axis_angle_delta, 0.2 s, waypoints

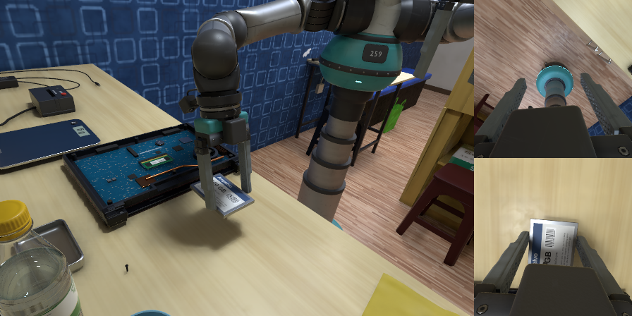R 523 -352 81, 20 19 -96, 69 -72 0, 69. L 435 -22 303, 0 0 -100, 0 -100 0, 80. Camera 923 -352 398, -85 1 -52, -5 99 10

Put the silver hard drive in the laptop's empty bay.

right position: -0.5 -1.1 0.0; rotation: 0.00 0.00 -1.00 1.8; gripper: 5.9
left position: 0.0 0.0 0.0
